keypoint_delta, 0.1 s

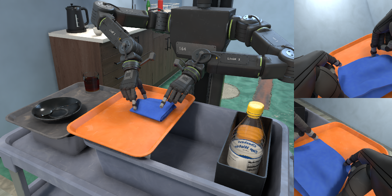R -27 372 738, 31 94 -12, -35 -1 -94, 54, tips 17 -7 103, 13 83 106, 5 36 62, -8 33 56, -18 33 50. L 67 362 702, -44 88 -14, 39 34 86, 56, tips 13 6 103, 13 -87 104, 5 -37 62, -8 -34 56, -18 -32 50. Camera 1291, 0 43 90, 100 0 0

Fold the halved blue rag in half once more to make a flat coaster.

R500499499499499496502500504t500500500i500501499m500500500r500500500l500500500 L500501500498499495501501503t498500500i500498500m500500499r499499499l500500500
